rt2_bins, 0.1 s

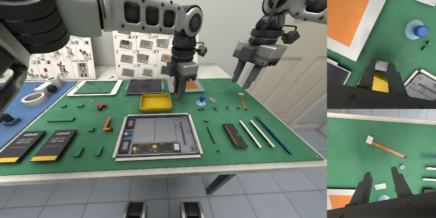R 478 -274 78, 0 0 -100, -94 -33 0, 39. L 472 -57 36, 1 0 -100, -94 -35 -1, 24. Base. Head 0 41. Camera 124 0 261, 75 0 -66, 0 -100 0

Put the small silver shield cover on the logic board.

0 128 128 128 128 128 128 165 115 134 130 128 129 148 205 128 128 128 128 128
